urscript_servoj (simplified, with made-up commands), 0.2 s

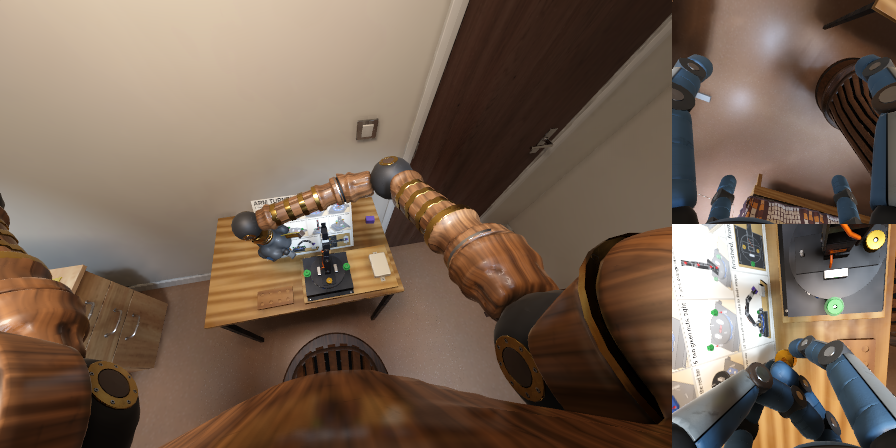R joints 1 70 -106 95 59 -92 -32, 529 129 190, 19 -23 -95, -64 70 -30, 0, tips 0 33 117, 20 1 183, 0 -6 151, -19 1 182. L joints 40 89 94 130 -87 -89 -9, 0 673 421, 0 -1 -100, 95 -32 1, 195, tips 0 110 179, 110 0 179, 0 -110 179, -110 0 179. Torso joints 516. Base. Camera 106 -4 988, 54 -8 -84, -13 -99 0
right: servoj([0.0169, 1.2165, -1.8428, 1.6514, 1.0321, -1.6099, -0.5652])
right: rq_move(255)
right: set_thumb([0.000, 0.033, 0.117])
right: set_index([0.020, 0.001, 0.183])
right: set_middle([0.000, -0.006, 0.151])
right: set_ring([-0.019, 0.001, 0.182])
left: servoj([0.7036, 1.5459, 1.6325, 2.2692, -1.5146, -1.5478, -0.1601])
left: rq_move(0)
left: set_thumb([0.000, 0.110, 0.179])
left: set_index([0.110, 0.000, 0.179])
left: set_middle([0.000, -0.110, 0.179])
left: set_ring([-0.110, 0.000, 0.179])
set_torso([0.516])
set_base([0.000, 0.000, 0.0000])

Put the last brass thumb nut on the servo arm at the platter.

right: servoj([0.0328, 1.1638, -1.7741, 1.5306, 1.1294, -1.6679, -0.4112])
right: set_thumb([0.000, 0.034, 0.122])
right: set_index([0.011, 0.002, 0.178])
right: set_middle([0.000, -0.014, 0.145])
right: set_ring([-0.011, 0.000, 0.178])
left: servoj([0.7040, 1.5469, 1.6306, 2.2685, -1.5168, -1.5485, -0.1596])
set_torso([0.515])
set_base([0.000, 0.000, -0.0004])
